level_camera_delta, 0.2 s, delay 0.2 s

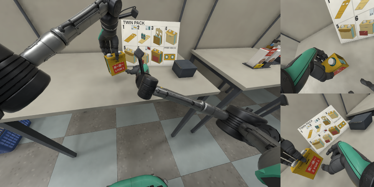R -33 260 428, -69 36 63, 68 1 73, 22, tips 15 21 125, 15 73 126, 7 43 74, -10 40 66, -21 39 60. L -125 222 489, 7 99 -12, 52 -14 -85, 44, tips 16 -15 125, 21 -75 125, 4 -74 125, -12 -74 122, -27 -70 109. Base. Head -12 32. Camera 376, 3 72 70, 100 -5 0

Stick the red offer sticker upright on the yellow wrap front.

R572457541500500500510t500493500i500507500m500500499r500500500l500500500 L504525481500514506485t500480497i500511498m500509497r500502500l500500500 B500500500
